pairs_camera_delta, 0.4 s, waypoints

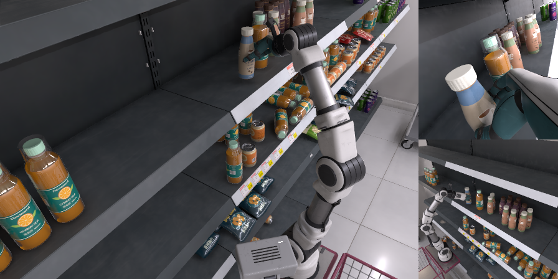R 137 -288 1045, -71 32 63, 38 -59 71, 46, tips 15 16 124, 22 77 126, 4 76 125, -13 70 121. Camera 916, -9 -79 -60

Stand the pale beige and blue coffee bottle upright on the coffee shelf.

position x=-4 y=+14 z=+14 rotation rx=-0.1 ry=+0.1 rz=+0.7 grip=-15 thumb thumb_x=+3 thumb_y=+35 thumb_z=-10 index index_x=-1 index_y=-24 index_z=-6 middle middle_x=+0 middle_y=-11 middle_z=-3 ring ring_x=+0 ring_y=-1 ring_z=+0
